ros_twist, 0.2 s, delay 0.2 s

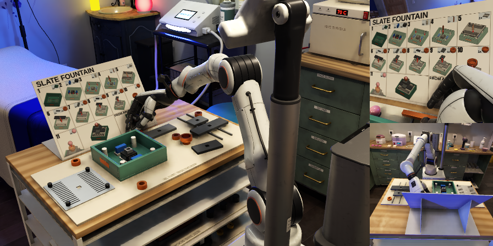R 754 -41 53, 4 66 -75, 100 -5 1, 9, tips 21 45 176, 22 89 178, 9 62 105, -14 57 94, -31 55 85. Base. Camera -448 727 740, 68 -59 -43, -67 -74 -5

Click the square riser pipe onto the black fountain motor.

twist: {linear: {x: 0.010, y: 0.000, z: -0.049}, angular: {x: 0.00, y: 0.00, z: 0.00}}
gripper: {position: 0.009}
thumb: {thumb_x: 0.000, thumb_y: 0.000, thumb_z: 0.000}
index: {index_x: 0.000, index_y: 0.000, index_z: 0.000}
middle: {middle_x: 0.000, middle_y: 0.000, middle_z: 0.000}
ring: {ring_x: 0.000, ring_y: 0.000, ring_z: 0.000}
little: {little_x: 0.000, little_y: 0.000, little_z: 0.000}
cmd_vel: {linear: {x: 0.000, y: 0.000}, angular: {z: 0.00}}
